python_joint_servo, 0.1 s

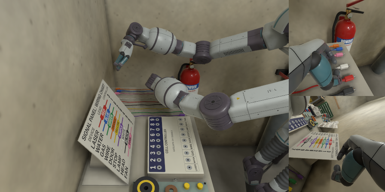R joints 71 31 -26 68 94 -73 -88, 902 -216 276, 53 32 -79, -8 94 33, 8, tips 24 38 133, 26 79 135, 8 54 93. L joints 78 -5 -84 55 109 -68 -29, 558 -336 12, -57 4 -82, -1 100 5, 8, tips 24 -37 134, 26 -78 135, 8 -54 93. Torso joints 530. Base. Camera 703 747 761, 5 -83 -56, -100 -4 -3
right.servo_j([1.239, 0.542, -0.450, 1.193, 1.639, -1.272, -1.534])
right.gripper.move(0.008)
right.move_thumb(0.024, 0.038, 0.133)
right.move_index(0.026, 0.079, 0.135)
right.move_middle(0.008, 0.054, 0.093)
left.servo_j([1.362, -0.089, -1.458, 0.958, 1.903, -1.187, -0.509])
left.gripper.move(0.008)
left.move_thumb(0.024, -0.037, 0.134)
left.move_index(0.026, -0.078, 0.135)
left.move_middle(0.008, -0.054, 0.093)
torso.move(0.530)
base.move(0.000, 0.000, 0.000)

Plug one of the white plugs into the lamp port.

right.servo_j([1.239, 0.542, -0.451, 1.192, 1.638, -1.273, -1.534])
right.move_thumb(0.024, 0.038, 0.134)
left.servo_j([1.387, -0.069, -1.510, 1.015, 1.931, -1.153, -0.468])
left.move_thumb(0.024, -0.038, 0.134)
left.move_middle(0.008, -0.055, 0.093)
